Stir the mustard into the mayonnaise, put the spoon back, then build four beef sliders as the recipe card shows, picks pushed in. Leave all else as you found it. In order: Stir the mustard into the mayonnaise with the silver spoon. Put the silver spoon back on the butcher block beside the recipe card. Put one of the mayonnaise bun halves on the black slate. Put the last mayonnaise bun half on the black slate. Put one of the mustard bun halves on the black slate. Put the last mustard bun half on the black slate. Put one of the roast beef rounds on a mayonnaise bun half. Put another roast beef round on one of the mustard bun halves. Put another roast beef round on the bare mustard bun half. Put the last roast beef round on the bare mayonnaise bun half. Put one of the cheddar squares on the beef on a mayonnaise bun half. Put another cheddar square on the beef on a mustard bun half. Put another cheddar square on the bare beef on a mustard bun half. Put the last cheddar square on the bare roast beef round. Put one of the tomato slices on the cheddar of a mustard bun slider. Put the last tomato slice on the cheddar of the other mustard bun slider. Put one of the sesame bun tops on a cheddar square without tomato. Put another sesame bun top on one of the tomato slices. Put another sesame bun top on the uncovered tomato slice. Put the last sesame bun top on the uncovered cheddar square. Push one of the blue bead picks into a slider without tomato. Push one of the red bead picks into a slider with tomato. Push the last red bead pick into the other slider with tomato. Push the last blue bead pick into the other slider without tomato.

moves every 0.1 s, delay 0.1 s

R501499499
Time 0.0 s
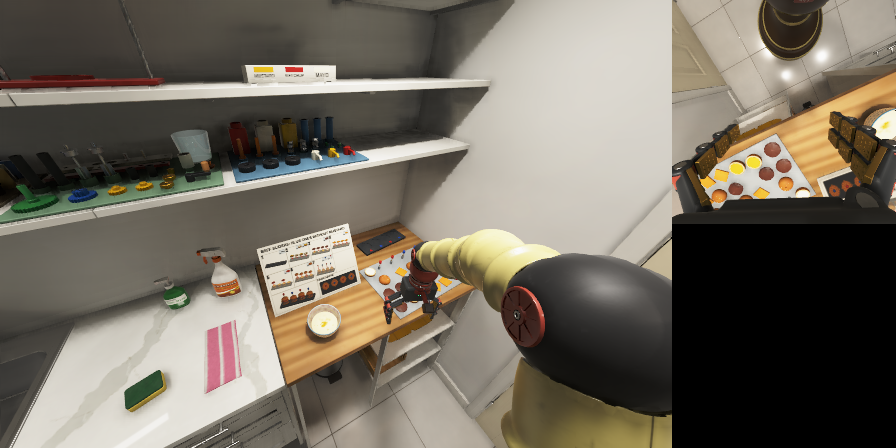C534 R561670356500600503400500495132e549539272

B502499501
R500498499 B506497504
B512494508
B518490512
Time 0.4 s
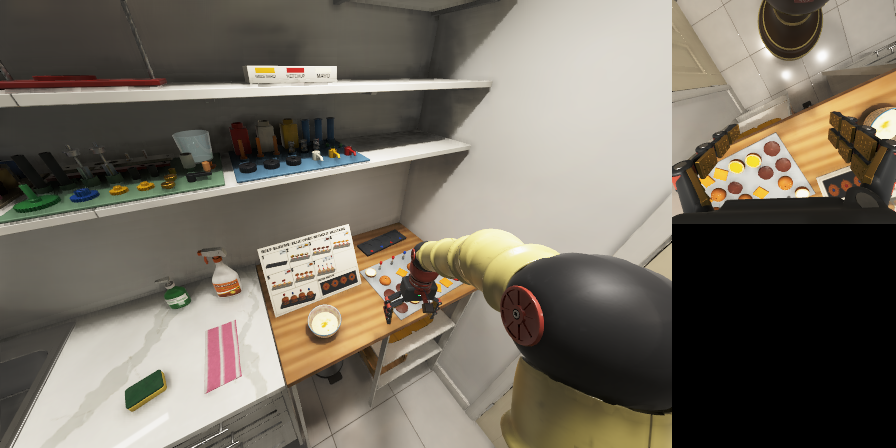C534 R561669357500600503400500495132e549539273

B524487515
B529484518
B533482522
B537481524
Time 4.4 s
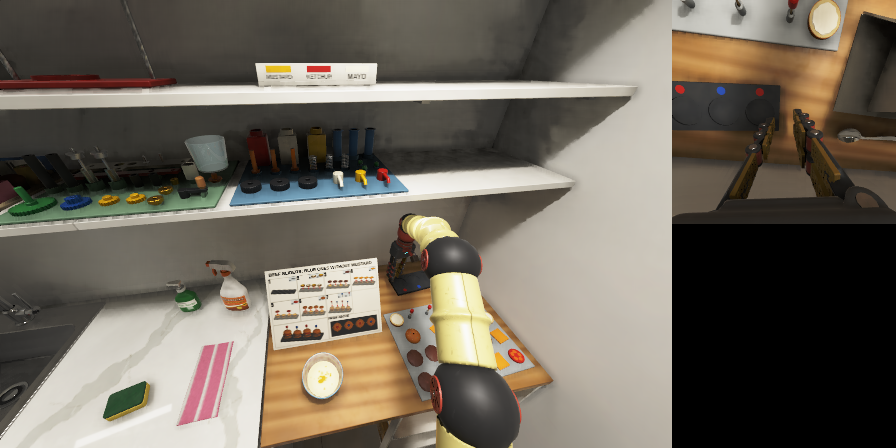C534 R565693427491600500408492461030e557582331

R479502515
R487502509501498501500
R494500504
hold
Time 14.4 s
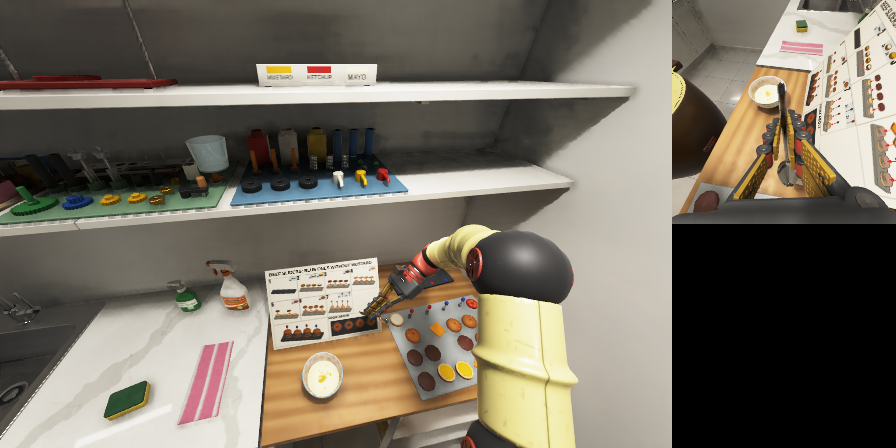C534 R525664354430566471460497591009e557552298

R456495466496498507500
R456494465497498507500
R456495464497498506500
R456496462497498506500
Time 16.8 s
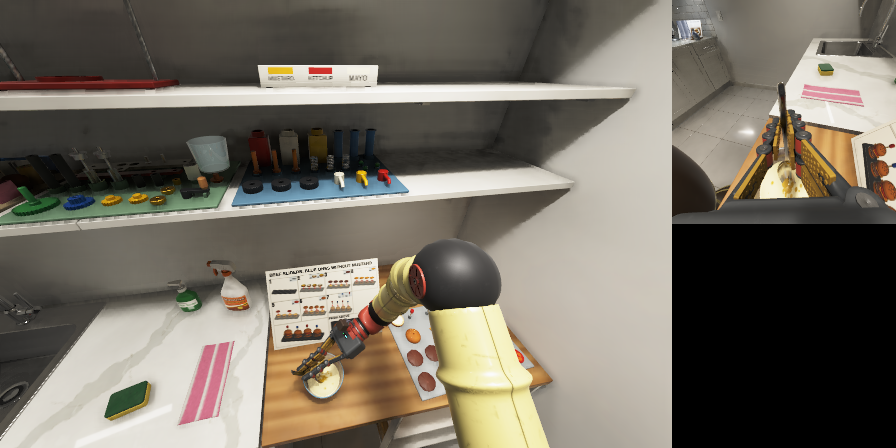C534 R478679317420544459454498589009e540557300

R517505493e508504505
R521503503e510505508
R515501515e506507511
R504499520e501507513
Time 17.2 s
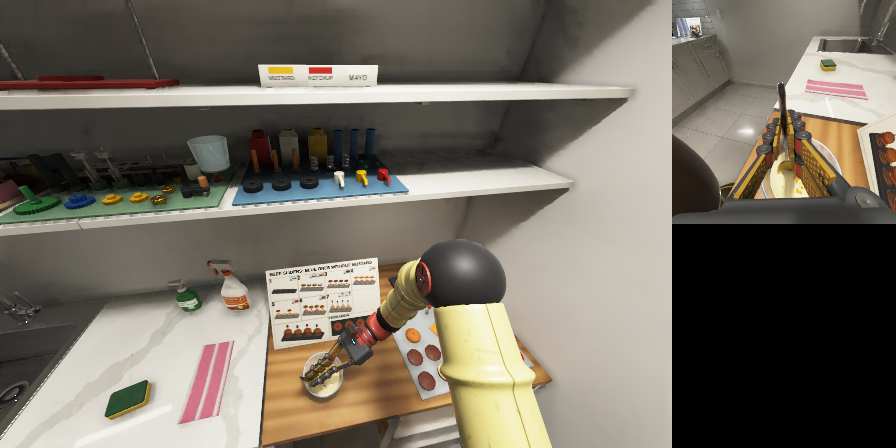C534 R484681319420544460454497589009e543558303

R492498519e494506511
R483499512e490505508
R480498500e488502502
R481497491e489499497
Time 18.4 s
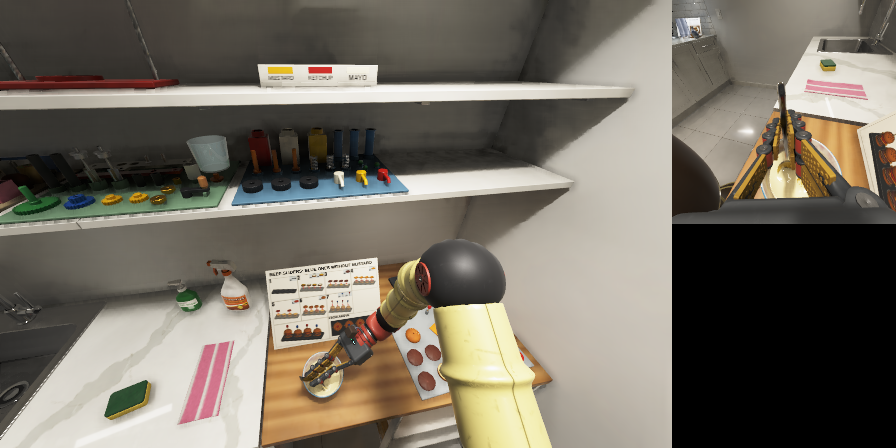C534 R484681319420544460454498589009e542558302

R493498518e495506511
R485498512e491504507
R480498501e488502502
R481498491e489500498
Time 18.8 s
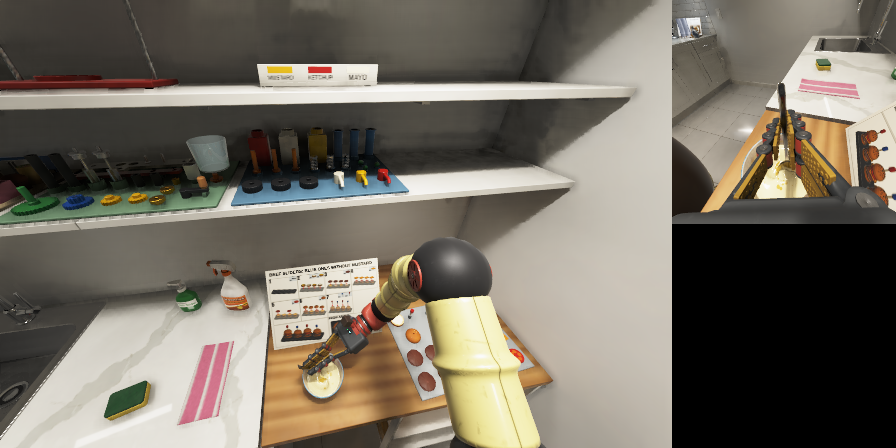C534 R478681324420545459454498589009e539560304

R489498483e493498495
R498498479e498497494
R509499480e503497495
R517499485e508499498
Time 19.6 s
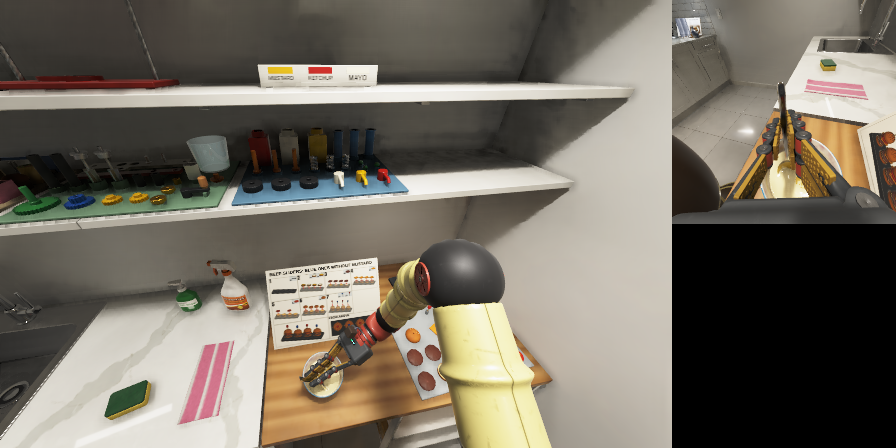C534 R484681319420544460454498589009e542559303

R493498519e495506511
R484498513e490505507
R480498502e488502502
R481498492e489500498
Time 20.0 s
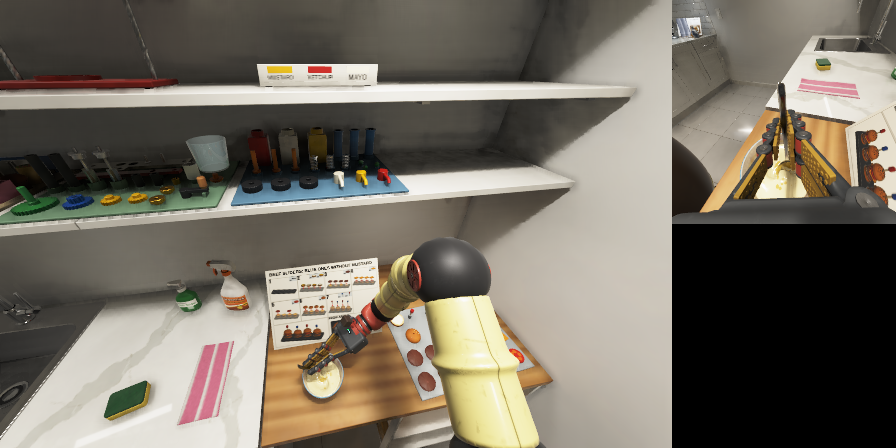C534 R478681324420545459454498589009e539560304

R488498482e492498495
R498499477e497497493
R509498479e503497494
R517497485e508497497
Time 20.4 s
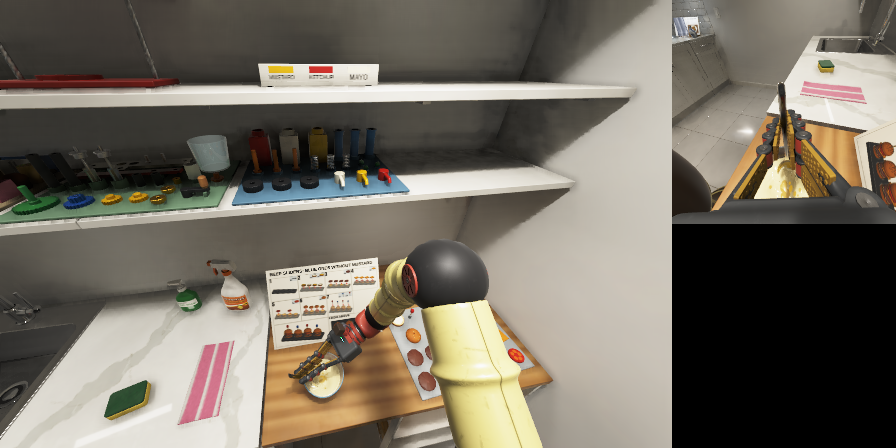C534 R476681317420544460454497589009e539558301

R522498496e510500502
R522499506e511504507
R514500516e506506511
R505499520e501507512
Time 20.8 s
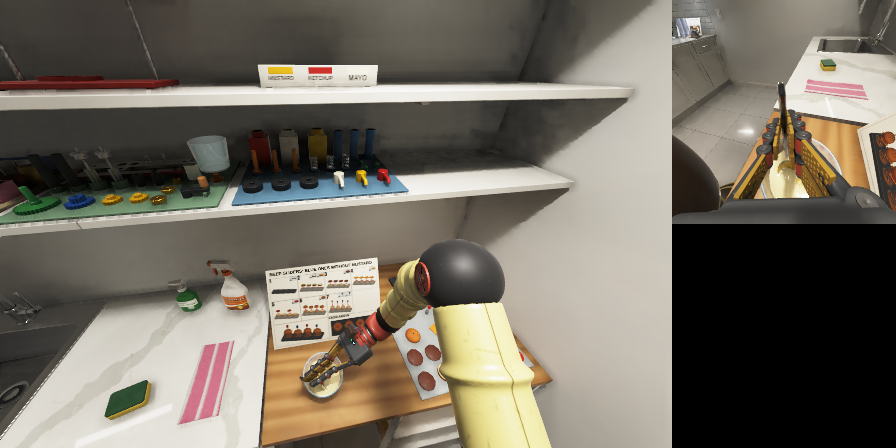C534 R484681319420544460454498589009e542559303

R493499519e495507511
R484498512e490505508
R480498501e488502503
R481498491e488500498
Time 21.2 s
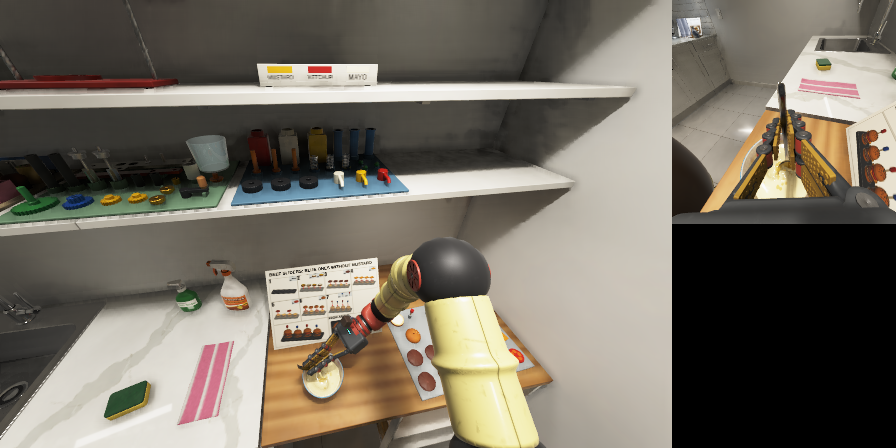C534 R478681324420545459454498589009e539560304

R488498482e492498494
R497497478e497496492
R509497479e503496493
R518497485e508497497
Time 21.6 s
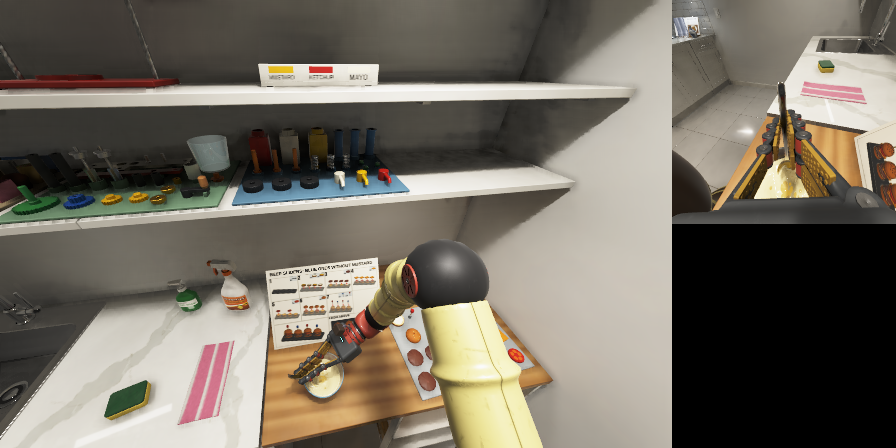C534 R476681317420545460454497589009e539558301

R522498497e511500502
R521498507e510503506
R513499516e506506510
R506499520e502506512
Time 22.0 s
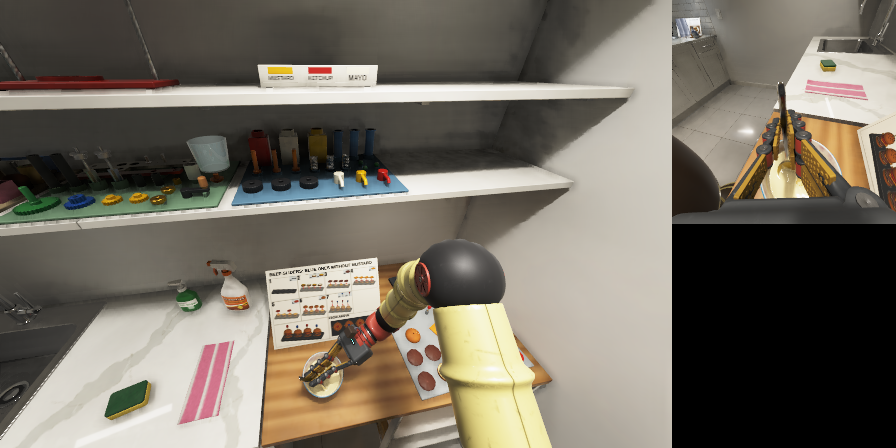C534 R483681319420544460454498589009e542558302

R501498514e500505509
R501498504501500500500e500502504
Re500501502
hold
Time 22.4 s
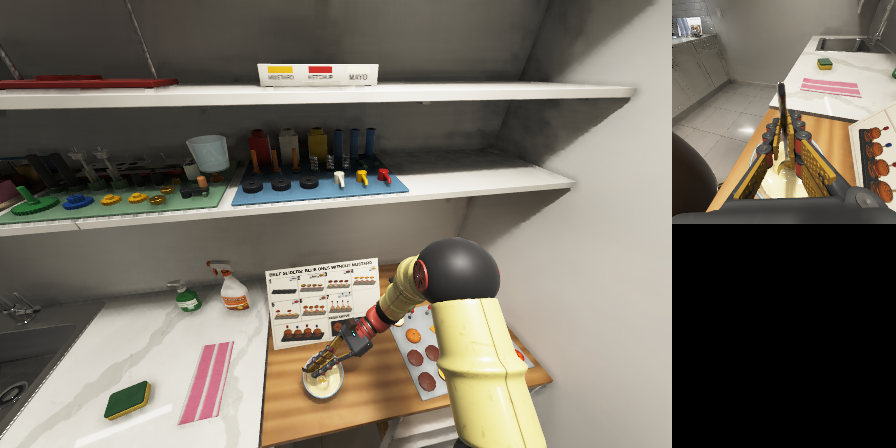C534 R484681322420545460454497589009e543559303

hold
hold
hold
hold
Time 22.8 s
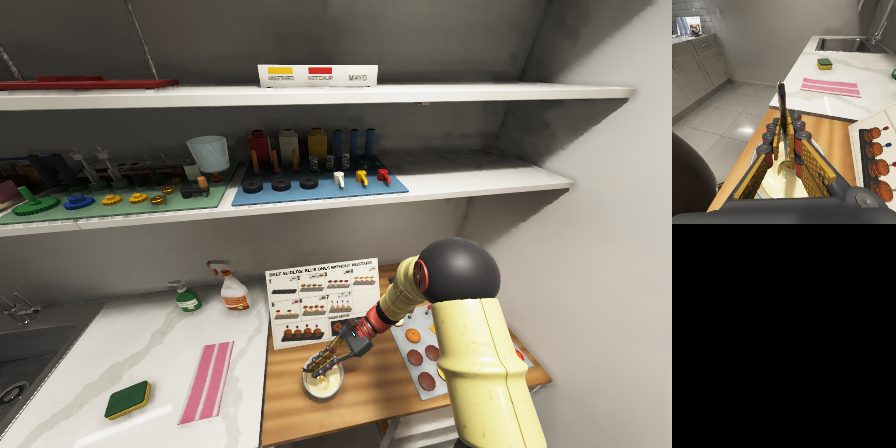C534 R484681322420545460454497589009e543559303

R502498499
hold
hold
hold
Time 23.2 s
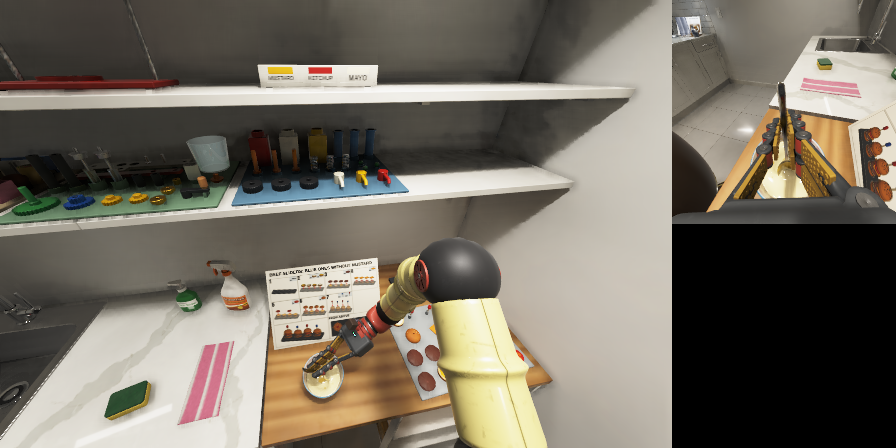C534 R484681322420545460454497589009e543559303

R492498505
R483498509
R479499502
R481499492
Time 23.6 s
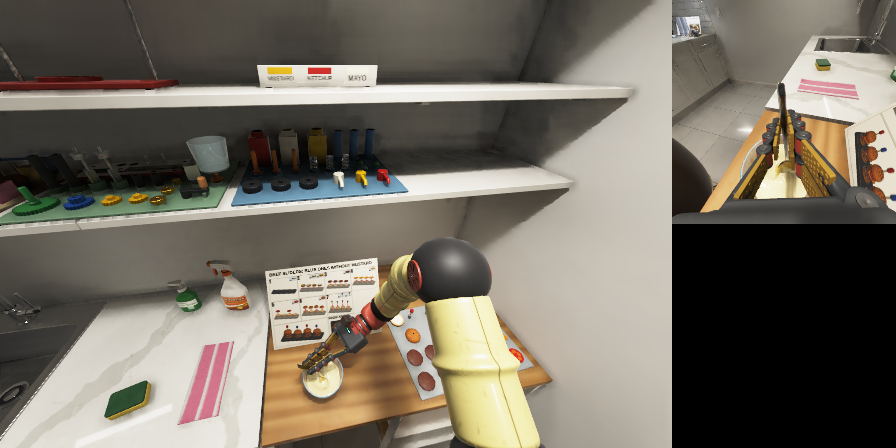C534 R478681325420545459453497588009e539560304

R489498482
R499498477
R510498479
R518498485
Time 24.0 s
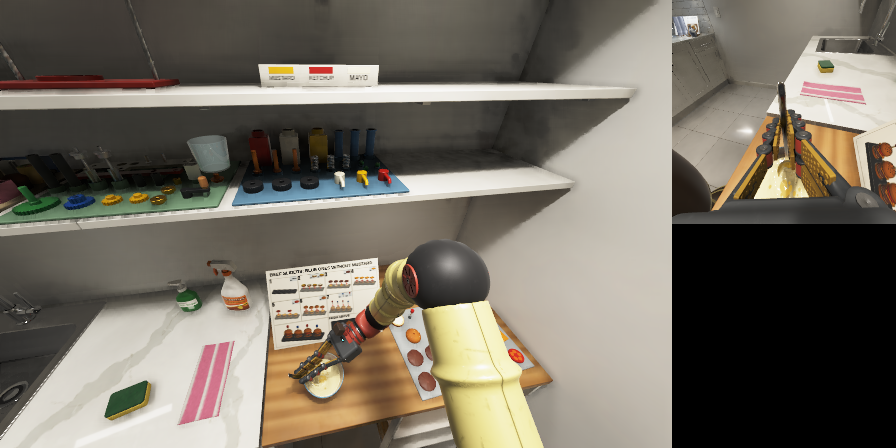C534 R476681317420545460454497589009e539558301

R523499497
R522499506
R514499516
R503499520
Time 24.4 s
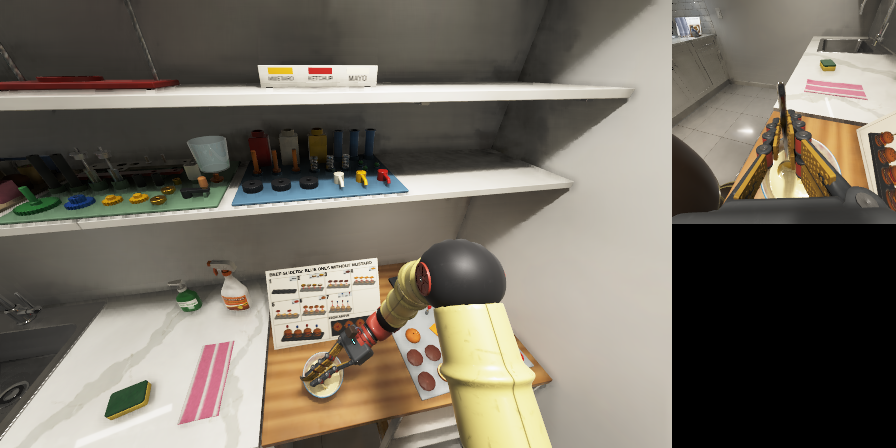C534 R484681319420544460454497589009e543558302

R491499518
R483499512
R479498501
R481498491
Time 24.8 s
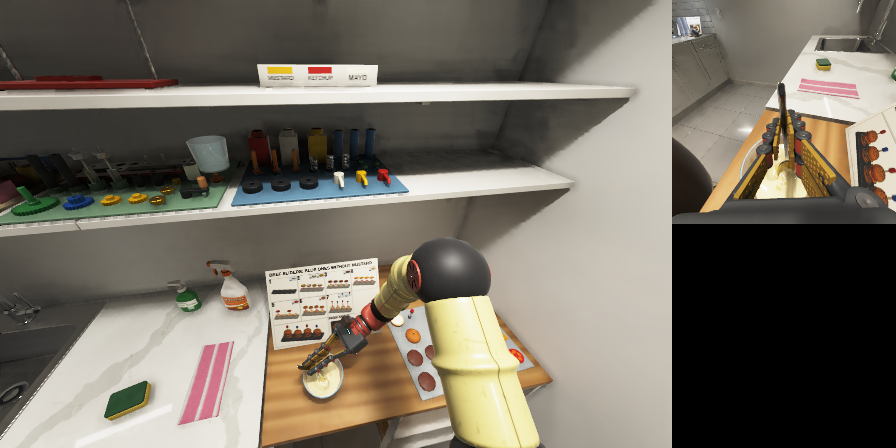C534 R478681324420545459453497588009e539560304

R489498482
R498498478
R509498480
R518498486
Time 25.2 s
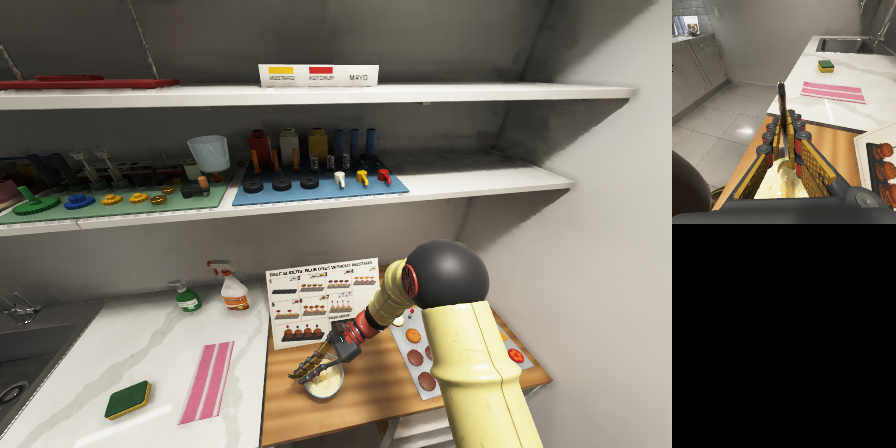C534 R476681317420545460454497589009e539558301

R523498497
R522499506
R514499515
R504499520
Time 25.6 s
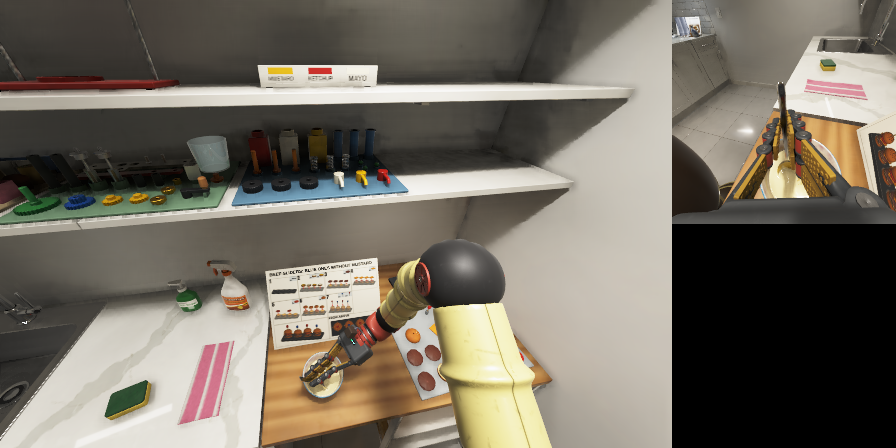C534 R484681319420544460454497589009e542559302

R492498518
R484498512
R481498501
R482498492
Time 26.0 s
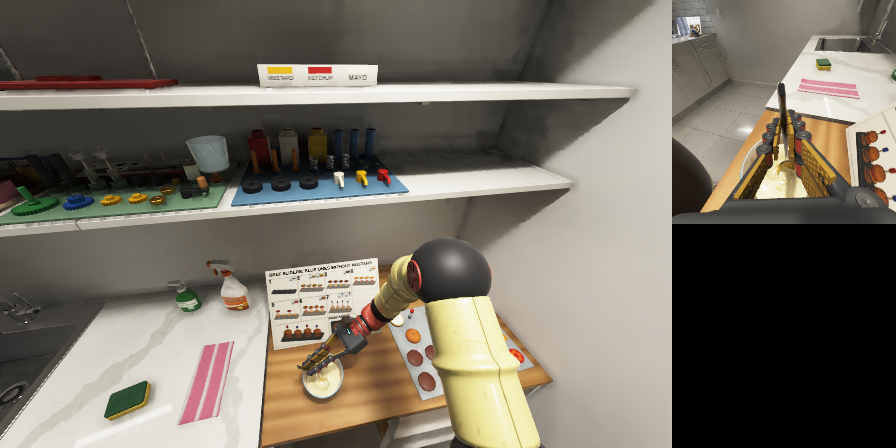C534 R478681324420545459453497588009e539560304

R489497483
R498497479
R510498479
R519499485
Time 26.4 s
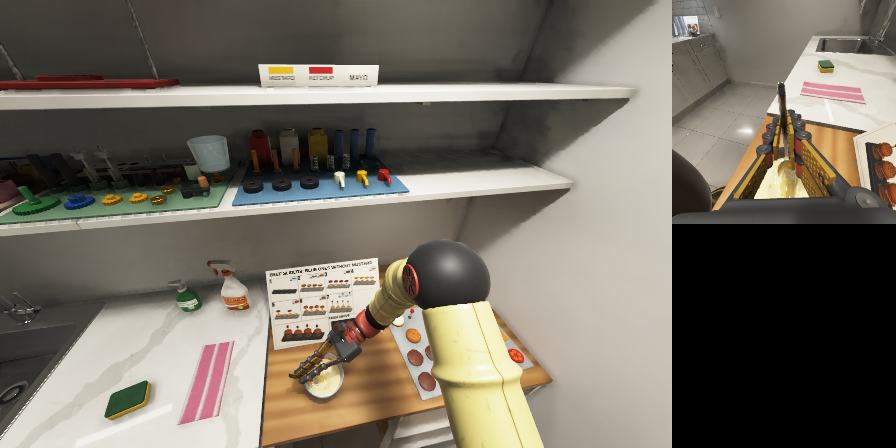C534 R476681317420545460454497589009e539558301

R523499496
R522499507
R513499516
R503500520
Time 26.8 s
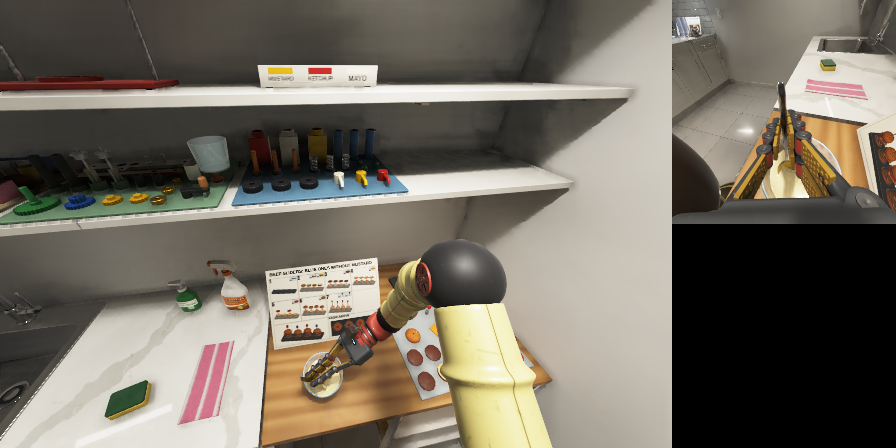C534 R484681319420544460454497589009e543558302

R492499518
R484498512
R480497502
R481497492
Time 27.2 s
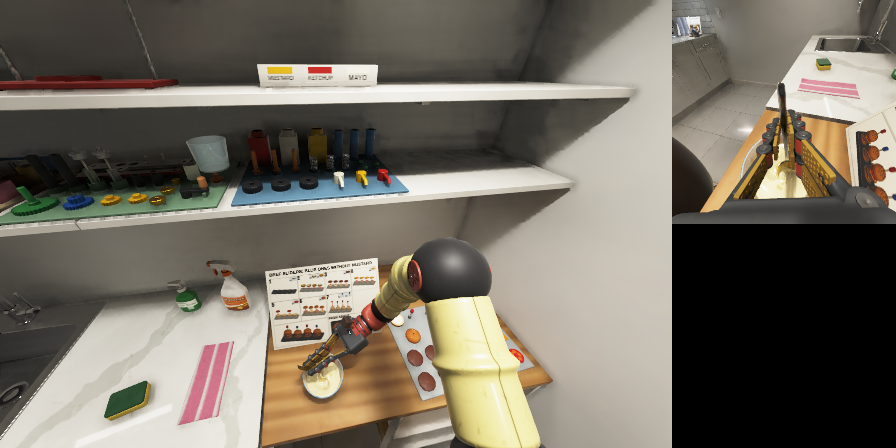C534 R478681324420545459453497588009e539560304

R489498483
R498498478
R509498479
R517498485
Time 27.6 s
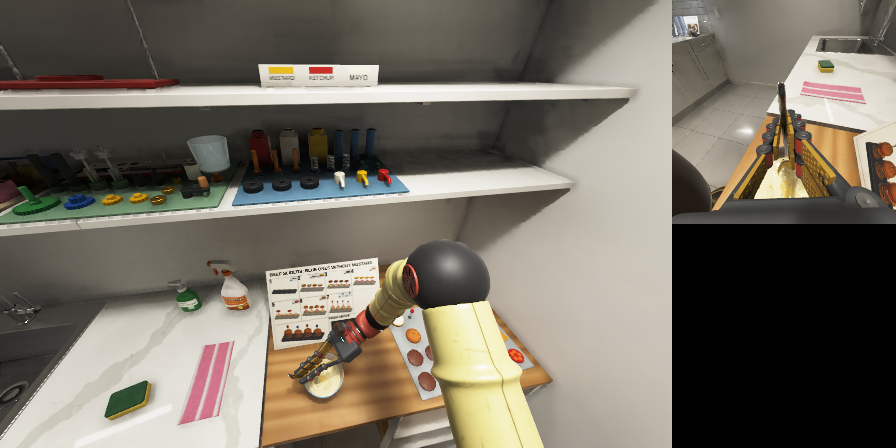C534 R476681317420545460454497589009e539558301

R522499497
R521499508
R513499517
R504499520
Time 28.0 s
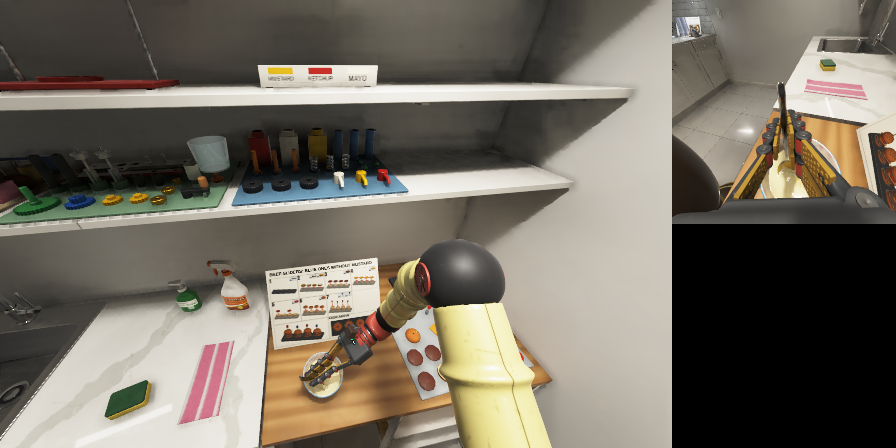C534 R483681319420544460454497589009e542559302

R493498519
R484497513
R480497501
R480498491
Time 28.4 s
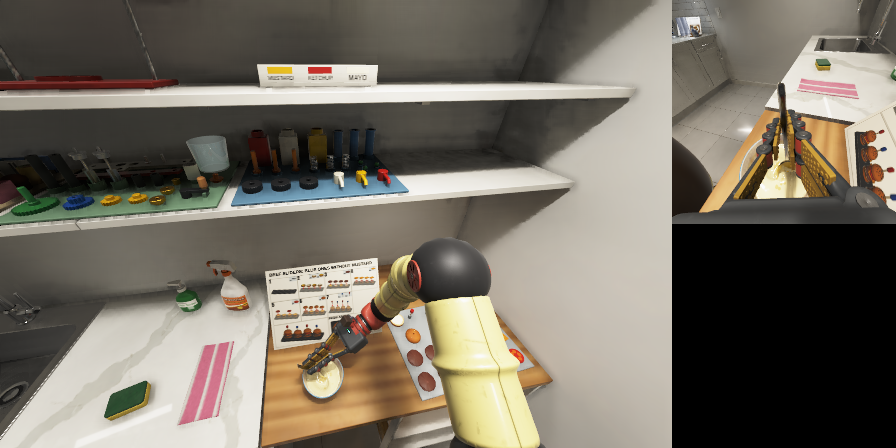C534 R478681325420545459453497588009e539560304

R488499481
R498499477
R511499479
R520498486
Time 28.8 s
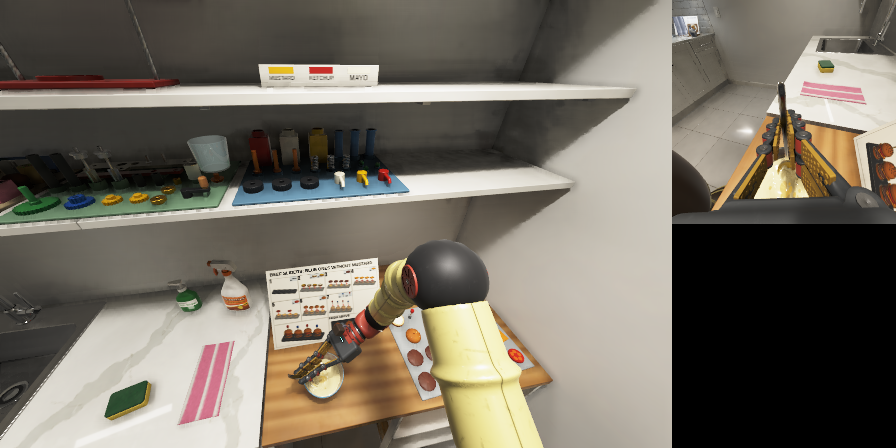C534 R476681317420545460454497589009e539558301

R523498497
R522498507
R514498516
R505499519
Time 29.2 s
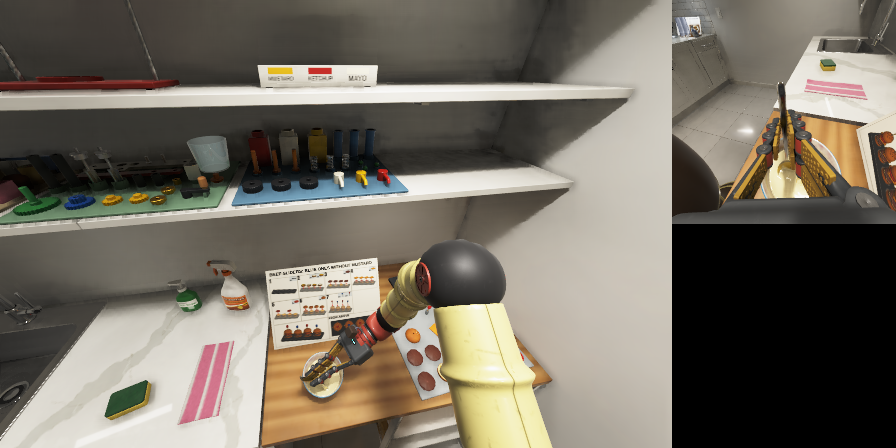C534 R484681319420544460454497589009e543558302

R501499513
R501498504
hold
hold
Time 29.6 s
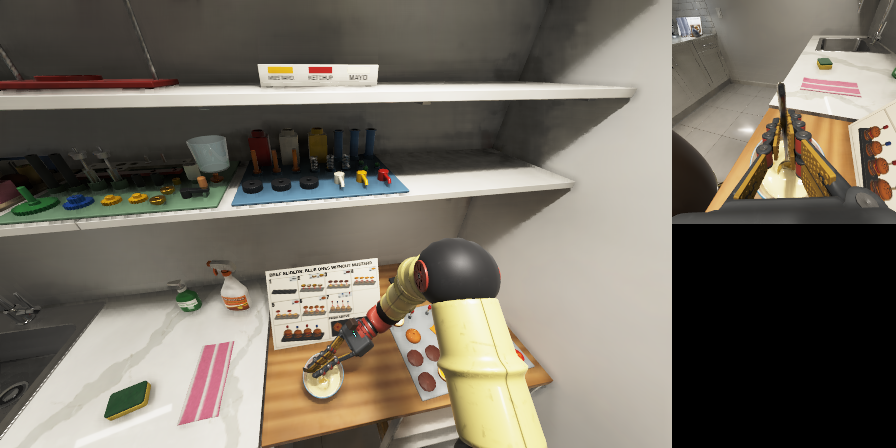C534 R484681322420545460454497589009e543559303

hold
hold
hold
hold
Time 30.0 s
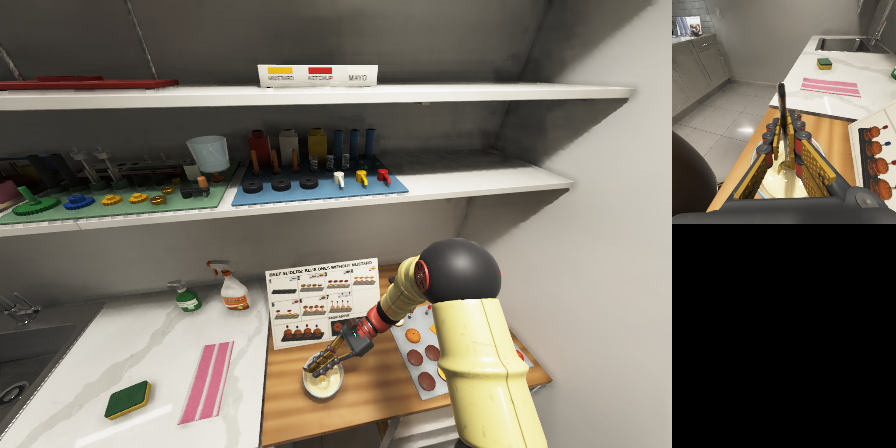C534 R484681323420545460454497589009e543559303

R492499504
R483499509
R479499503
R480498493
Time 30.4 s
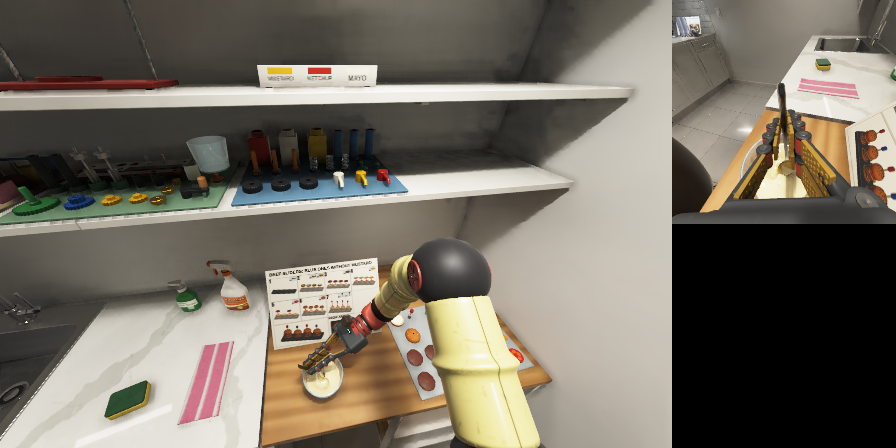C534 R478681325420545459453497588009e539560305

R488498481
R499497477
R511497479
R519498485
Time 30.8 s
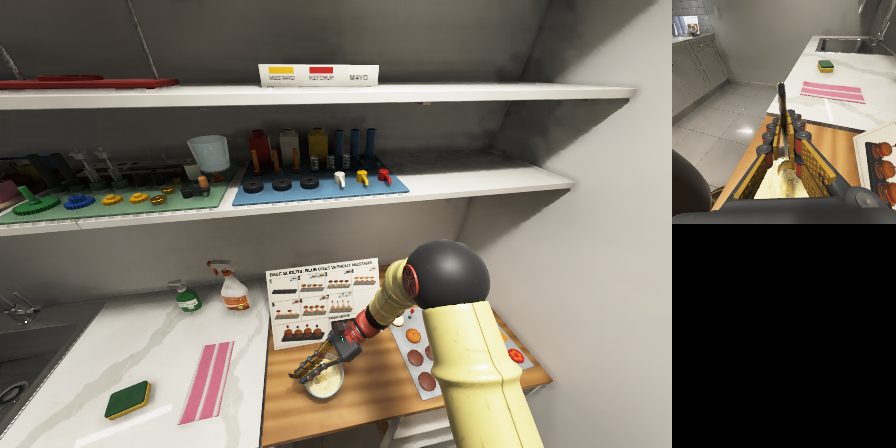C534 R477681317420545461454497589009e539558301

R522499497
R521500507
R514500517
R505500520
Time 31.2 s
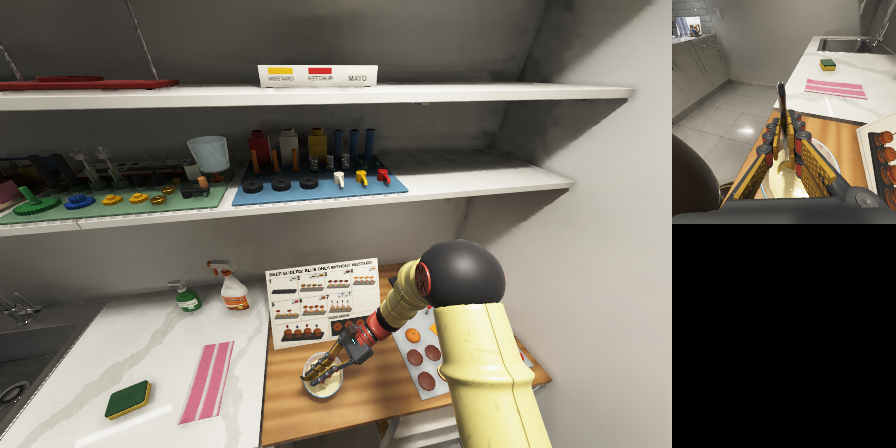C534 R484681320420544460454497589009e543559303

R493499518
R484499512
R480498502
R481497492
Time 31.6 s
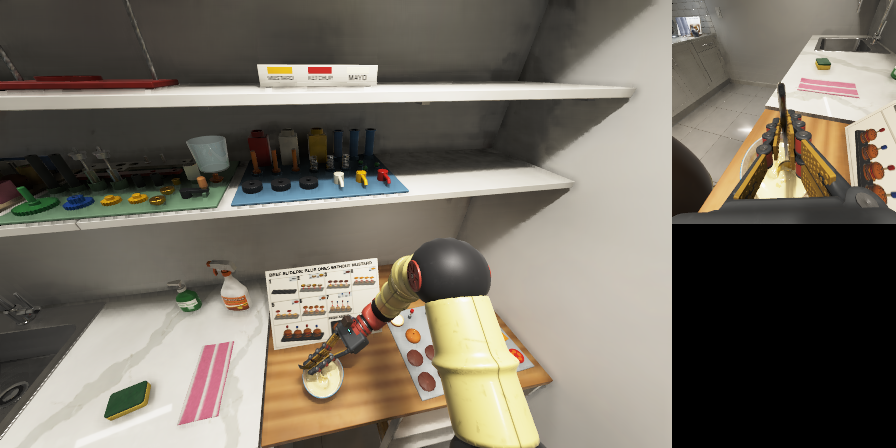C534 R479682325420545459453497588009e540560305

R488497482
R497498478
R509498479
R518498484
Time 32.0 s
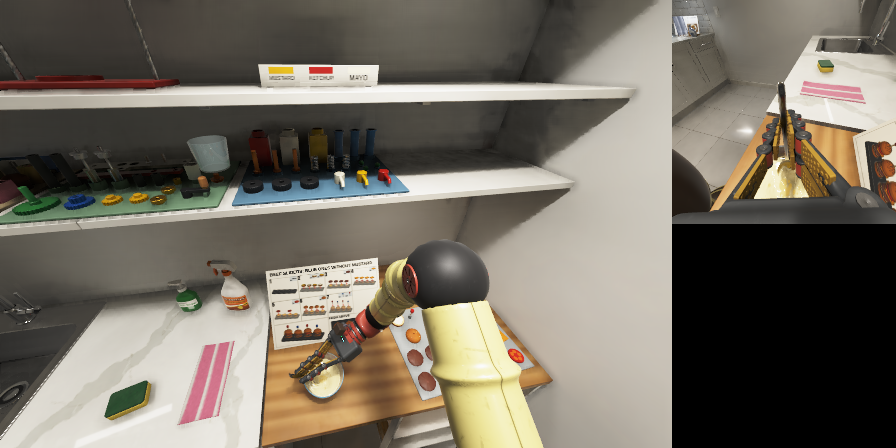C534 R477681317420545460454497589009e539558301

R522497495
R522498505
R514498515
R504499520
